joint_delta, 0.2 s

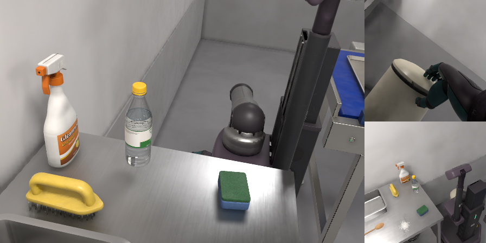R joints 86 105 -10 78 -93 -95 -3, 246 -273 362, 73 13 -67, 66 11 74, 62, tips 15 9 125, 21 85 126, 4 85 125, -12 86 122, -28 88 109. Torso joints 433. Camera 128 1073 1503, 12 -83 -55, -98 -19 8

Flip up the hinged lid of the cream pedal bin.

R497464501544496501492501t500500500i500500500m500501500r500500500l500500500
